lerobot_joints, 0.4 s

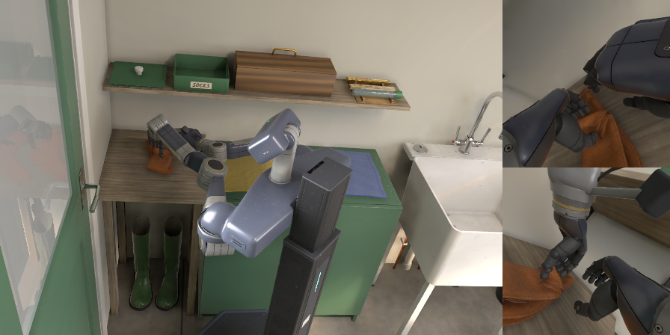R joints 47 83 -96 106 4 -69 89, 625 -196 898, 62 -11 -77, 76 -13 63, 44, tips 15 17 124, 21 77 126, 4 77 125, -13 77 121, -27 78 109. L joints -41 90 77 31 -56 -63 -38, 674 -136 877, 5 -3 -100, -72 69 -6, 38, tips 15 -20 124, 21 -73 125, 4 -73 125, -13 -74 122, -28 -75 109. Torso joints 420. Base. Camera -534 1057 2098, 43 -67 -60, -79 -61 12
{"right_j1.pos": 46.6, "right_j2.pos": 82.5, "right_j3.pos": -95.9, "right_j4.pos": 105.6, "right_j5.pos": 4.3, "right_j6.pos": -69.3, "right_j7.pos": 88.7, "right_grip.pos": 46, "right_thumb_x.pos": 15.1, "right_thumb_y.pos": 17.5, "right_thumb_z.pos": 124.1, "right_index_x.pos": 21.1, "right_index_y.pos": 76.7, "right_index_z.pos": 125.5, "right_middle_x.pos": 3.8, "right_middle_y.pos": 76.5, "right_middle_z.pos": 125.1, "right_ring_x.pos": -12.7, "right_ring_y.pos": 76.8, "right_ring_z.pos": 121.3, "right_little_x.pos": -27.3, "right_little_y.pos": 78.2, "right_little_z.pos": 109.1, "left_j1.pos": -41.3, "left_j2.pos": 90.4, "left_j3.pos": 76.8, "left_j4.pos": 31.1, "left_j5.pos": -56.2, "left_j6.pos": -63.0, "left_j7.pos": -37.5, "left_grip.pos": 40, "left_thumb_x.pos": 15.2, "left_thumb_y.pos": -20.0, "left_thumb_z.pos": 124.2, "left_index_x.pos": 20.8, "left_index_y.pos": -73.0, "left_index_z.pos": 125.0, "left_middle_x.pos": 3.9, "left_middle_y.pos": -73.1, "left_middle_z.pos": 125.1, "left_ring_x.pos": -12.5, "left_ring_y.pos": -73.7, "left_ring_z.pos": 121.6, "left_little_x.pos": -27.7, "left_little_y.pos": -75.2, "left_little_z.pos": 109.1, "t1.pos": 420.4, "forward.pos": 0.0, "left.pos": 0.0, "turn_left.pos": 0.0}

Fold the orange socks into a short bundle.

{"right_j1.pos": 47.3, "right_j2.pos": 81.3, "right_j3.pos": -95.5, "right_j4.pos": 105.7, "right_j5.pos": -3.8, "right_j6.pos": -68.0, "right_j7.pos": 91.8, "right_grip.pos": 46, "right_thumb_x.pos": 15.1, "right_thumb_y.pos": 17.6, "right_thumb_z.pos": 124.1, "right_index_x.pos": 21.2, "right_index_y.pos": 76.6, "right_index_z.pos": 125.8, "right_middle_x.pos": 3.7, "right_middle_y.pos": 76.6, "right_middle_z.pos": 125.0, "right_ring_x.pos": -12.6, "right_ring_y.pos": 76.3, "right_ring_z.pos": 121.2, "right_little_x.pos": -27.3, "right_little_y.pos": 78.4, "right_little_z.pos": 109.1, "left_j1.pos": -44.3, "left_j2.pos": 94.5, "left_j3.pos": 76.3, "left_j4.pos": 37.0, "left_j5.pos": -60.7, "left_j6.pos": -67.1, "left_j7.pos": -34.4, "left_grip.pos": 40, "left_thumb_x.pos": 15.3, "left_thumb_y.pos": -19.7, "left_thumb_z.pos": 123.7, "left_index_x.pos": 20.7, "left_index_y.pos": -73.4, "left_index_z.pos": 125.2, "left_middle_x.pos": 3.8, "left_middle_y.pos": -73.7, "left_middle_z.pos": 124.8, "left_ring_x.pos": -12.5, "left_ring_y.pos": -73.8, "left_ring_z.pos": 121.6, "left_little_x.pos": -27.9, "left_little_y.pos": -74.6, "left_little_z.pos": 109.3, "t1.pos": 421.0, "forward.pos": 0.0, "left.pos": 0.2, "turn_left.pos": 0.0}
